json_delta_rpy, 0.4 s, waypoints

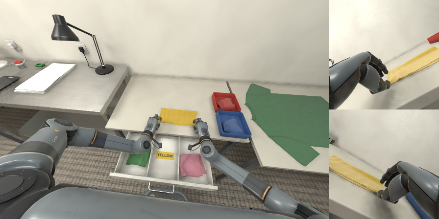R 547 -156 839, 66 14 -74, 75 -3 66, 19, tips 17 29 123, 25 65 125, 6 65 124, -13 41 67. L 546 91 841, 66 -22 -72, -74 1 -67, 19, tips 17 -29 123, 25 -65 125, 6 -65 125, -13 -40 67. Base. Head 6 50. Camera 127 8 1484, 64 7 -77, 10 -99 0

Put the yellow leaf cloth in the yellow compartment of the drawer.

{"right": {"position": {"x": -7.3, "y": 1.7, "z": 41.8}, "rotation": {"roll": -1.0, "pitch": 16.4, "yaw": 1.3}, "grip": 0.28, "thumb": {"thumb_x": -0.1, "thumb_y": -4.7, "thumb_z": 0.0}, "index": {"index_x": 0.2, "index_y": 4.6, "index_z": 0.0}, "middle": {"middle_x": 0.0, "middle_y": 5.3, "middle_z": 0.0}, "ring": {"ring_x": 0.0, "ring_y": 0.0, "ring_z": 0.1}}, "left": {"position": {"x": -8.0, "y": 14.7, "z": 39.3}, "rotation": {"roll": 1.7, "pitch": 12.2, "yaw": -1.2}, "grip": 0.27, "thumb": {"thumb_x": 0.0, "thumb_y": 3.4, "thumb_z": 0.0}, "index": {"index_x": 0.0, "index_y": -3.4, "index_z": 0.0}, "middle": {"middle_x": 0.0, "middle_y": -3.1, "middle_z": 0.0}, "ring": {"ring_x": 0.0, "ring_y": 0.0, "ring_z": 0.1}}, "base": {"forward": -0.1, "left": 0.0, "turn_left": 0.0}}
